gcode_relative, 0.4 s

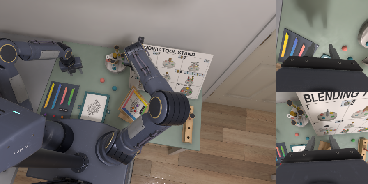R 465 -194 242, 26 0 -97, 0 -100 0, 47. L 446 166 94, 0 0 -100, 44 -90 0, 48. Base. Camera -9 -276 1105, 36 6 -93, 17 -99 0

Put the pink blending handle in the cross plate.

T1 G91 G1 X-42.4 Y-78.9 Z-8.3
